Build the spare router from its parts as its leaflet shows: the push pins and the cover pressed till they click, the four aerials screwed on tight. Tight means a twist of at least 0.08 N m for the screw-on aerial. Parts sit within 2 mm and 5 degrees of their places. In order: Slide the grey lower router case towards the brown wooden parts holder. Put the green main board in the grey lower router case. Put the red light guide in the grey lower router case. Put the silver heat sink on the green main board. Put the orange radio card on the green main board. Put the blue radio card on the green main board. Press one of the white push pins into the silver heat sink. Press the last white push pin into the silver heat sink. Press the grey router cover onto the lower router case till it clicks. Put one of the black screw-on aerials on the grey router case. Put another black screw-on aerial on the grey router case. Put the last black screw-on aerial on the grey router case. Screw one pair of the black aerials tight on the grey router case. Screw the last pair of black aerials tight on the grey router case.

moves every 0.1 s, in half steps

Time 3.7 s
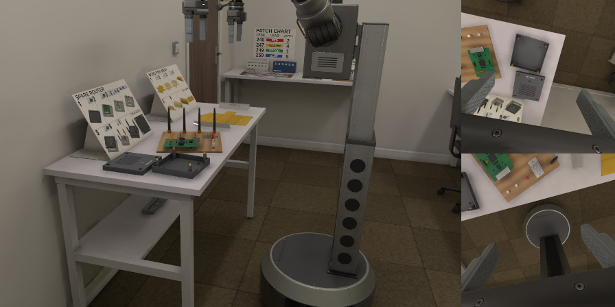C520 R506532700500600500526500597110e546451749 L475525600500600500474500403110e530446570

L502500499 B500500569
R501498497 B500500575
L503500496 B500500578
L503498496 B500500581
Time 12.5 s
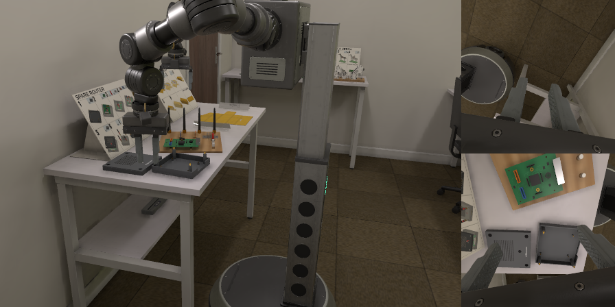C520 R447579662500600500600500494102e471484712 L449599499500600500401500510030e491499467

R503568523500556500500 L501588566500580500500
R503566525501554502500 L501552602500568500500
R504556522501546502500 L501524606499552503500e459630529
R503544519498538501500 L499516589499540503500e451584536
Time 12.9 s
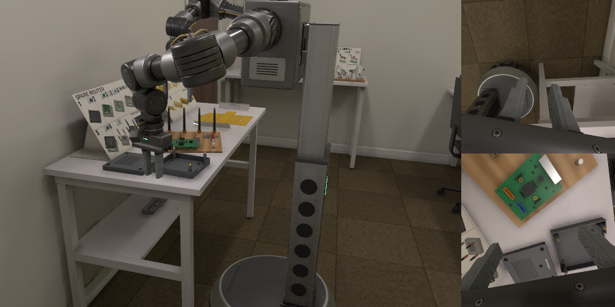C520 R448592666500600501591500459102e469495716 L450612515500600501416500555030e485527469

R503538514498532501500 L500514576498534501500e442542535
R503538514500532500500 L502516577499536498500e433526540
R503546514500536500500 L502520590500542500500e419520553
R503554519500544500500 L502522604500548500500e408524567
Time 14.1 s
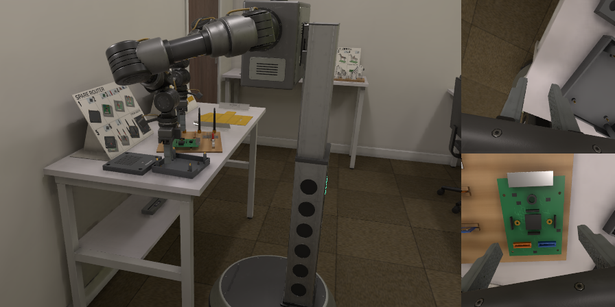C520 R449624678501600500522500402102e472523724 L450626580500600500507500600030e432534528

R504534512501528502500 L503520601500548500500e474502620
R502524508501520502500 L505514573502534499500
R502512504500510500500 L504508540502520499500
R500504500500504500500 L501504515
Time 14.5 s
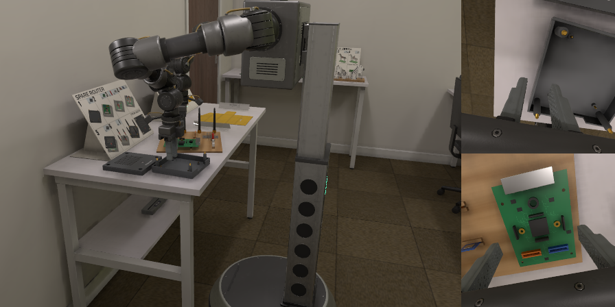C520 R449630680500600500507500400102e473527725 L451629596500600500533500595030e429535546

hold
hold
hold
L497530499501500502500
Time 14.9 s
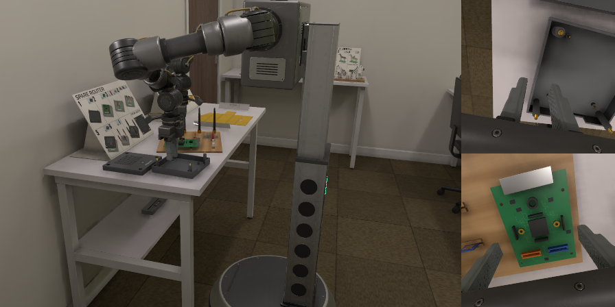C520 R449630680500600500507500400102e473527725 L450630597500600500533500594030e429535546

L495562498
L496580497
L497574499
L500550500
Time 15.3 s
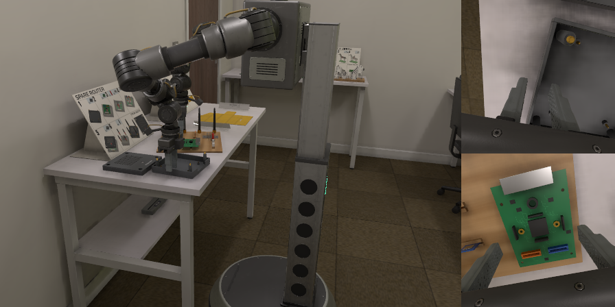C520 R449630680500600500507500400102e473527725 L450643596500600500533500594030e432544546

L500524500
hold
hold
L500500500
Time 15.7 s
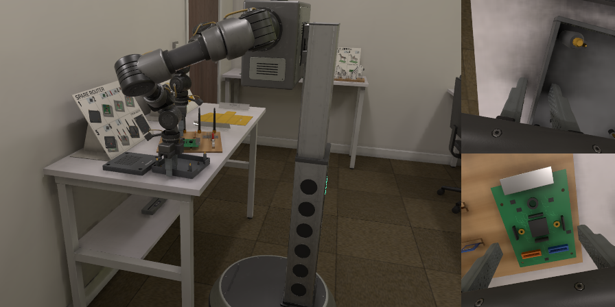C520 R449630680500600500507500400102e473527725 L450646596500600500533500594030e432546546

L500500500500500500470
hold
hold
hold
hold
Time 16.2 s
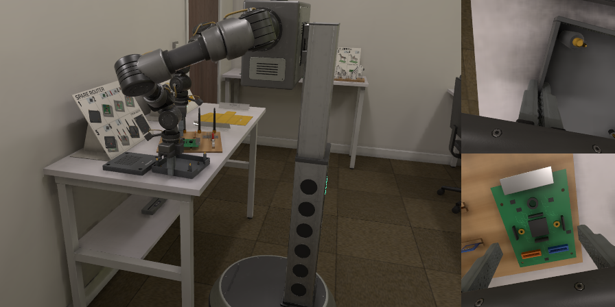C520 R449630680500600500507500400102e473527725 L450646596500600500533500594004e432546546

hold
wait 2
L510484511500496500500
L520472523500490500500
L536472545502482499500
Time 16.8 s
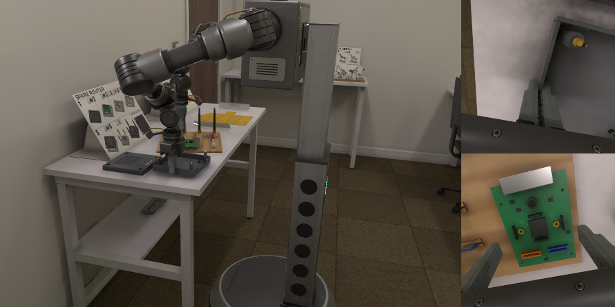C520 R449630680500600500507500400102e473527725 L451643598499600500531500595003e432546548

L548484557502476499500
L552498561502474499500
L544506554502478499500e509518564
L528516533
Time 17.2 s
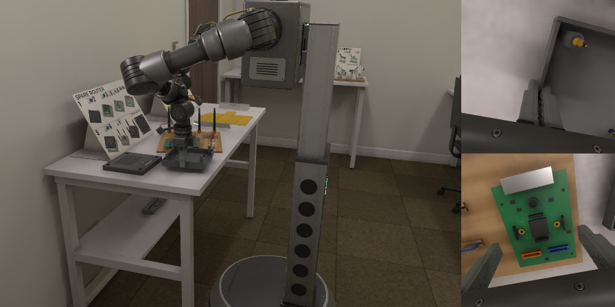C520 R449630680500600500507500400102e473527725 L460643609500600500515501599003e433549561

L513522513
L503516501
hold
hold
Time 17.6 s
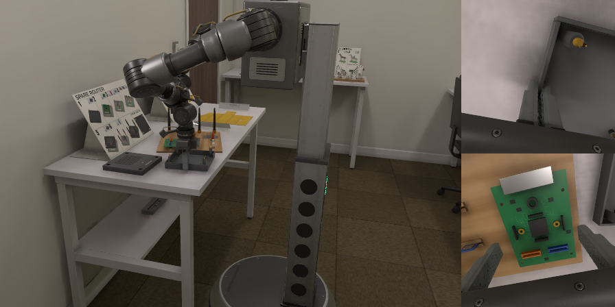C520 R449630680500600500507500400102e473527725 L461646611500600500513500599003e434551563

L502498499500498500500
hold
hold
hold
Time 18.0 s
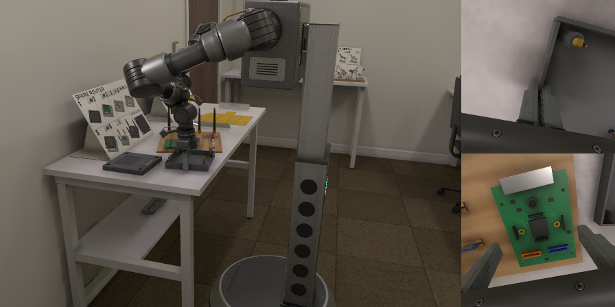C520 R449630680500600500507500400102e473527725 L462646611500600500512500599003e434551563

L500502500500500500522
hold
L500500500
hold
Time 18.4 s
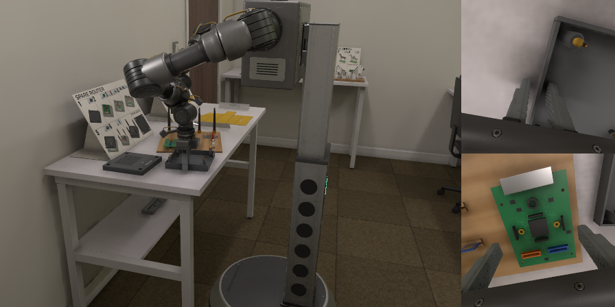C520 R449630680500600500507500400102e473527725 L462646611500600500512500599025e434551563

hold
hold
L500488500
L500466500
L500438500e481450507
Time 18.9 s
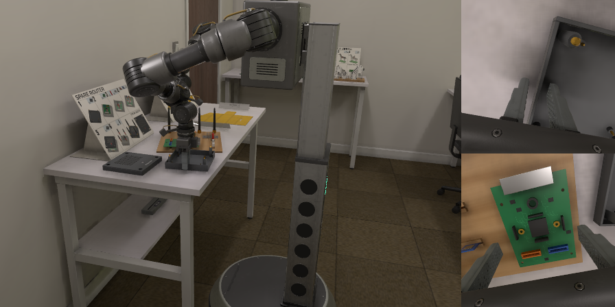C520 R449630680500600500507500400102e473527725 L462643611500600500512500599025e433550563

L498418496500498500500e473420513
L491408478500492500500e469402495
L482406449500484500500e470390466
L472408420500474500540e476398425
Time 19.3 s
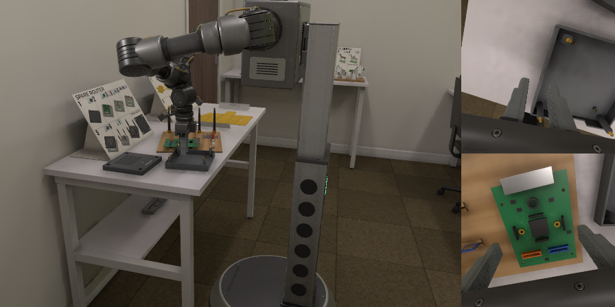C520 R449630680500600500507500400102e473527725 L460626607499600501508499600025e428532561

L465416401499468498540e488412394
L463426393499466498540e499426371
L461430390499466498540e512428362
L462432392500464500533
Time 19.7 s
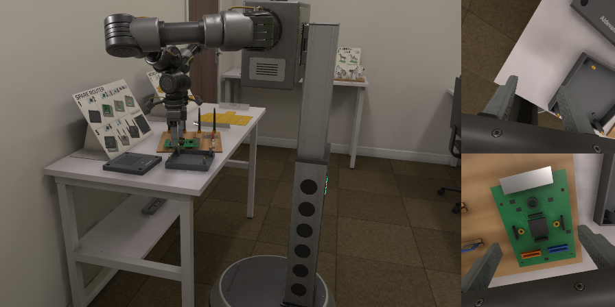C520 R449630680500600500507500400102e473527725 L453611587499600501486499599061e427516538

L463432393497464499500
L463432393497464499500
L463434393499466498500
L467444407500470500500e563452389
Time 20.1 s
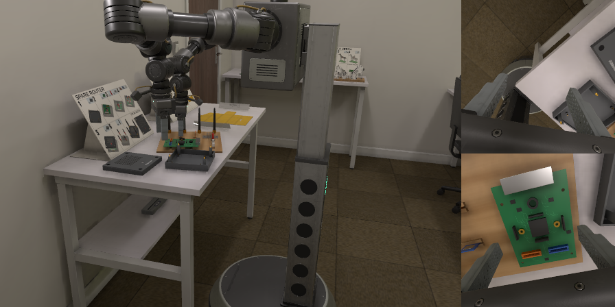C520 R449630680500600500507500400102e473528725 L446598566500600500463500593080e437505511

L474454426500476500500e554450424
L483470453498484501500
L491486478
R501500502
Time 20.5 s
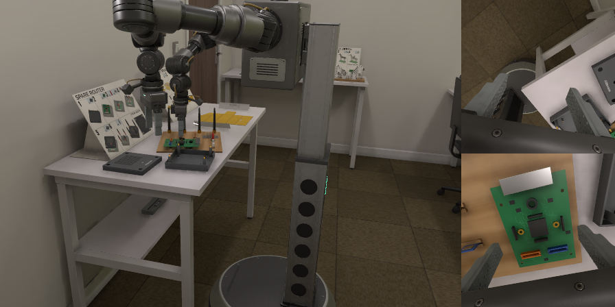C520 R449630680500600500507500400102e473527725 L443591555499600500451499587080e446499500

hold
hold
R500522500 L500500500
R500544500
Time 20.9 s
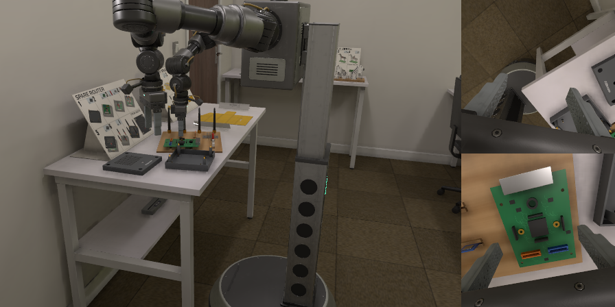C520 R449631680500600500507500400102e473528725 L442591555499600500452500588080e446499500

R500558500
R498550501498500501500
R500534500
R500518500
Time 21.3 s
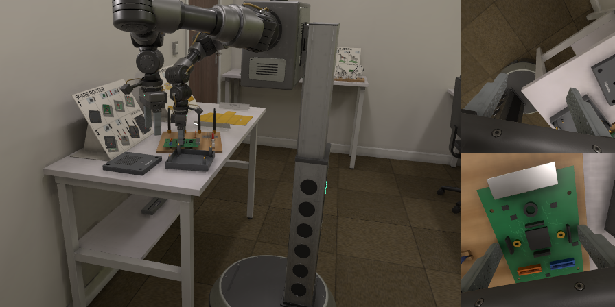C520 R449641680500600500507500400102e474535723 L442591555499600500452500588080e445499500

R500506500
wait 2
R500500500500500500460
R500500500500500500460
R500498500500500500460
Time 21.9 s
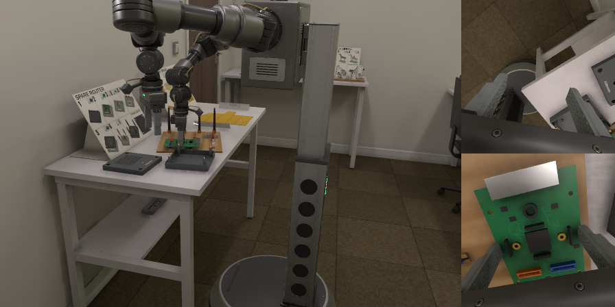C520 R449642680500600500507500400102e474536723 L442591555499600500452500588080e445499500

hold
hold
hold
R500500500500500500460
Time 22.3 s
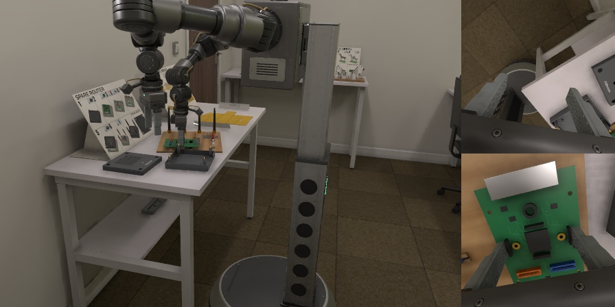C520 R449641680500600500507500400083e474536723 L442591555499600500452500588080e445499500

R500500500500500500490
R500500500500500500490
R500500500500500500490
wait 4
R501470497
R505442487500502500500
R513432449500506500500
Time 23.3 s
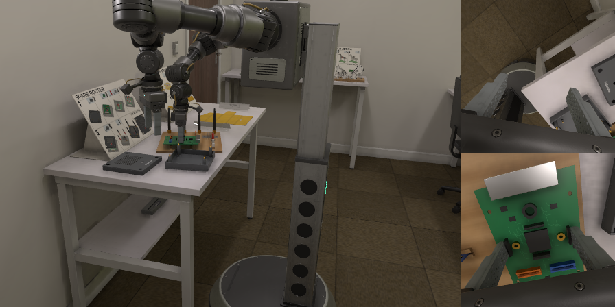C520 R449636679500600500507500400083e473533724 L442591555499600500452500588080e445499500

R526450407500512500500
R530472376500514500500
R533488368502516499500
R533496368501516497500
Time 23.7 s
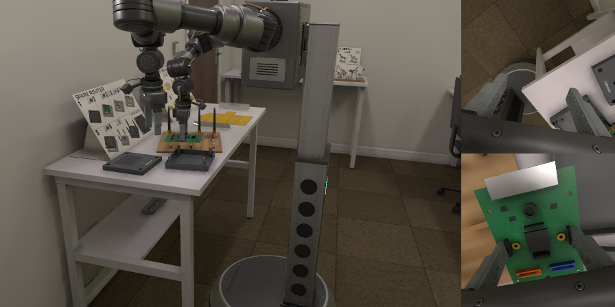C520 R455630658500600500498500400083e468532711 L442591555499600500452500588080e445499500

R532498370499514498500
R527500393500512500500
R523500420500510500500
R513498454
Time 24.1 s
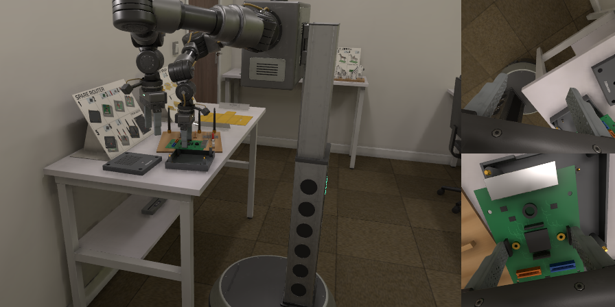C520 R460629637500600500489500401083e464536692 L442591555499600500452500588080e445499500

hold
R500500500498500501500
hold
hold
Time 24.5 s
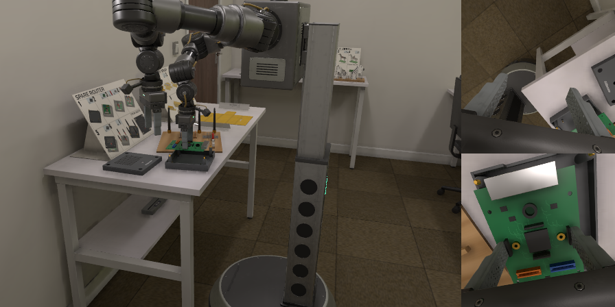C520 R461629635500600499488499401083e464536690 L442591555499600500452500588080e445499500

R509500491e496488488
R516500483e496488478
R520502481e497494475
R516508488
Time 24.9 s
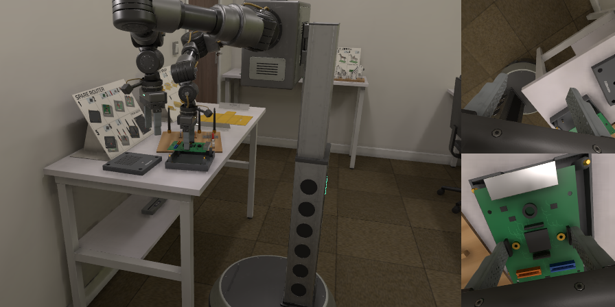C520 R463630632500600500488500401083e464535687 L442591555499600500452500588080e445499500

R510520493500500500500
R505534497
R502542499
R500544500
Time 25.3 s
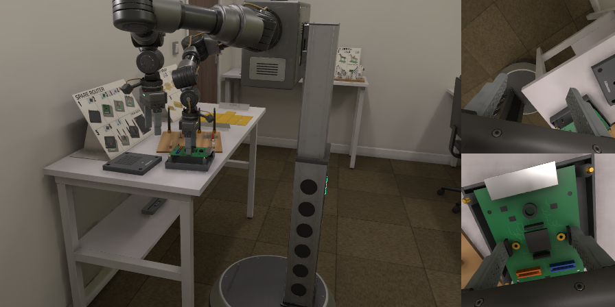C520 R465635631500600500488500401083e465539686 L442591555499600500452500588080e445499500

R500536500
R501526502
R503522501
R502522499
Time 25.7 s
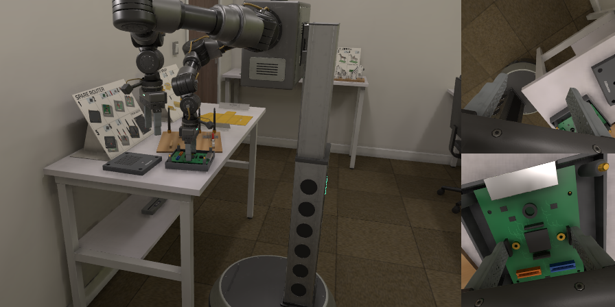C520 R465642631500600500488500401083e466543685 L442591555499600500452500588080e445499500

R500516500
hold
hold
R501502502500500500514
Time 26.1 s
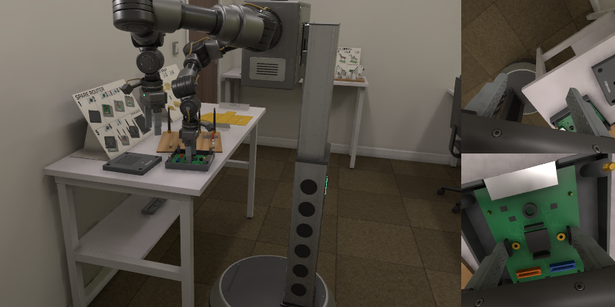C520 R465643631500600500488500401083e467545685 L442591555499600500452500588080e445499500

R501502502500500500513
hold
hold
R500496500
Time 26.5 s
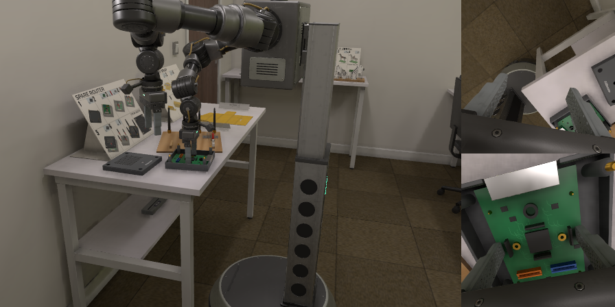C520 R465644631500600500488500401096e467545685 L442591555499600500452500588080e445499500

R500476500
R500456504500498500500
R507448528500480500500
R517456556500460500460
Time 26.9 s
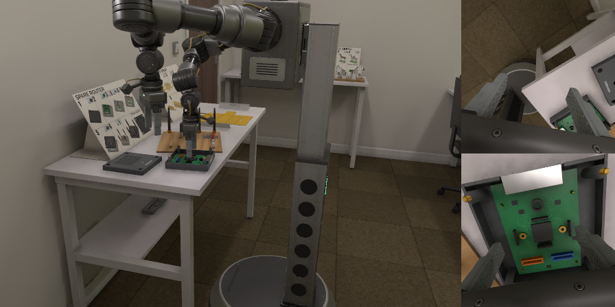C520 R465636634500600500496500400096e465540687 L442591555499600500452500588080e445499500

R526472590500436500460
R532486614500420500460
R534496624500412500460
R535498625502410499464e524466607
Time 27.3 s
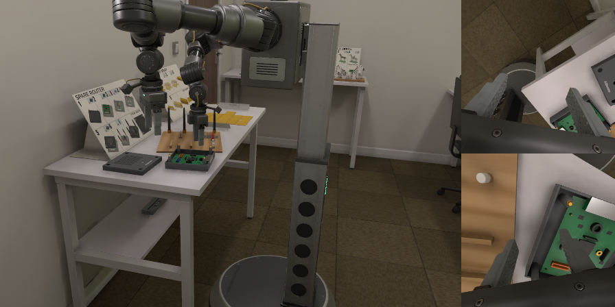C520 R471633656500600500547500412055e467533706 L442591555499600500452500588080e445499500

R536500623502412499500e530464606
R535500625500410500500e544472612
R535500625500410500500e565494628
R534500624500410500500e577500625
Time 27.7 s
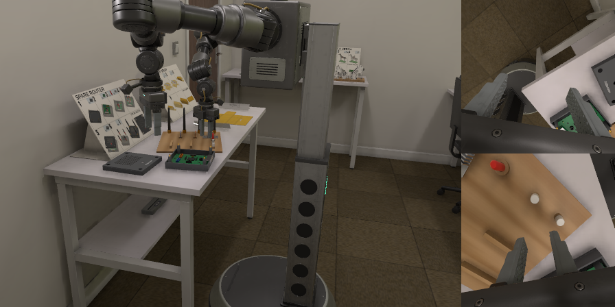C520 R478633680499600500589500454031e475529728 L442591555499600500452500588080e445499500

R533500617500416500500e587506618
R530500606500424500500e583496600
R525500582502440499500e568498574
R517500556502456499500e543488546
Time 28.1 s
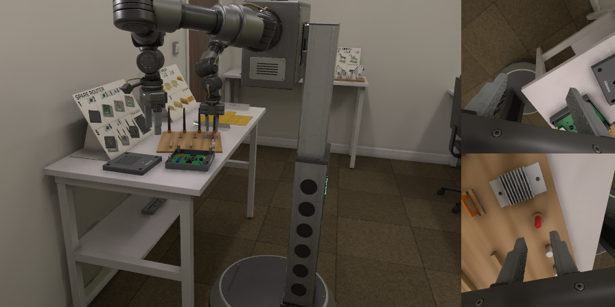C520 R483633699500600500600500499031e490528748 L442591555499600500452500588080e445499500

R508500530502476499500e522494522
R502500513500490500500e509494509
Re503502501
hold
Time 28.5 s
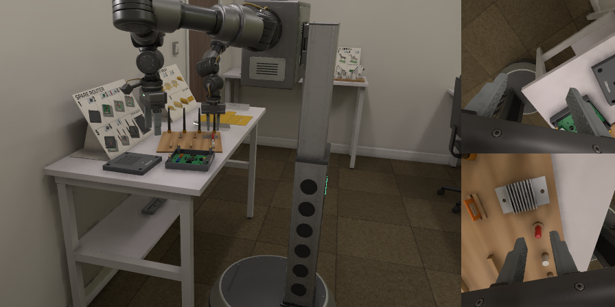C520 R484633702500600500600500507031e493528751 L442591555499600500452500588080e445499500

hold
R499514498
R499530498e505530497
R500540500e513544500
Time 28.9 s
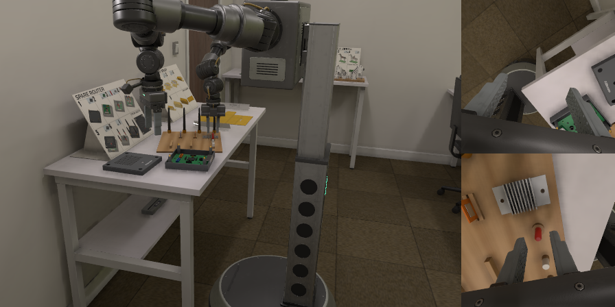C520 R484637701500600500600500507031e494530751 L442591555499600500452500588080e445499500

R501536502e513540498
R500524500e508526498
R501514497500500500500
hold
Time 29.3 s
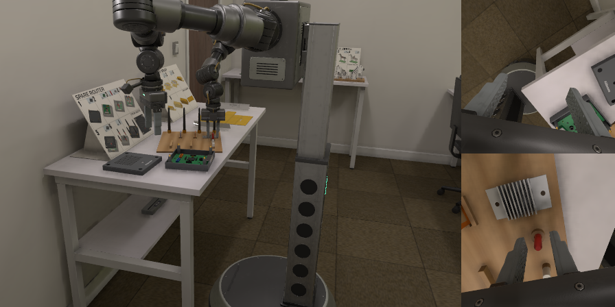C520 R484641701500600500600500507031e495536751 L442591555499600500452500588080e445499500

R500502500
hold
R501500502500500500468
hold
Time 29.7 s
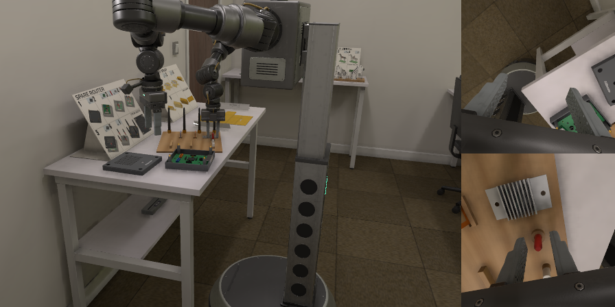C520 R484641701500600500600500507027e495536750 L442591555499600500452500588080e445499500

hold
hold
hold
hold
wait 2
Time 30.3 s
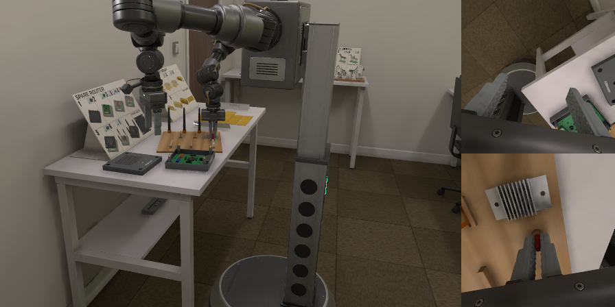C520 R484641702500600500600500507008e495536751 L442591555499600500452500588080e445499500

R500472496
R497448484500502500500
R492446444500504500500
R489464401500508500500
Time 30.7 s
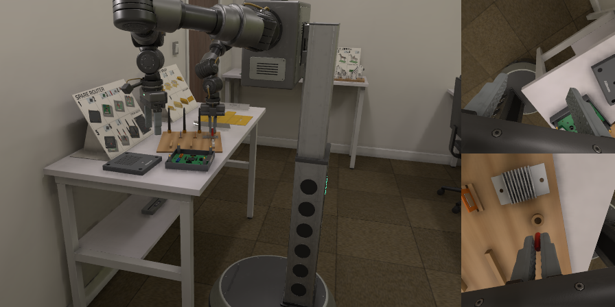C520 R483634695500600500600500505008e492532749 L442591555499600500452500588080e445499500

R484482372502510499500
R481492367502510499500
R483498366499510498500e421516372
R484500368500510500500e431514369
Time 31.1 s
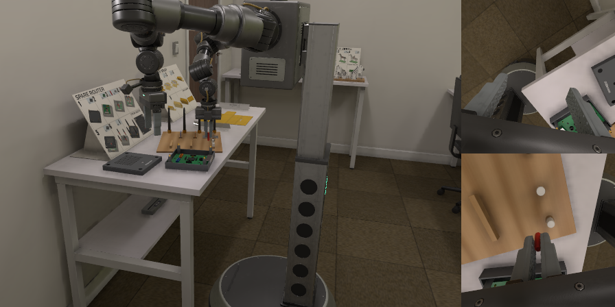C520 R480632669501600500600499498008e475535726 L442591555499600500452500588080e445499500

R485500369498510501500e445512371
R485500369498510501500
R484500368500510500500
R484500372500510500500
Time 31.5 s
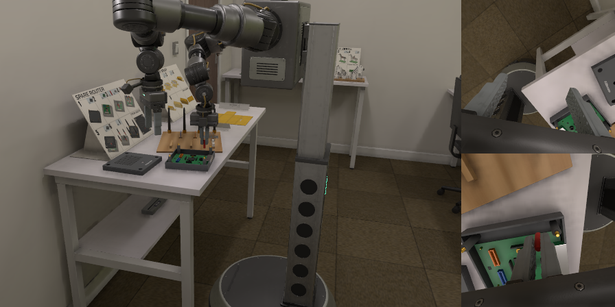C520 R477632644501600500600499491008e466537701 L442591555499600500452500588080e445499500

R485498393500508500500
R492498419498506501500
R497500457
R499500485
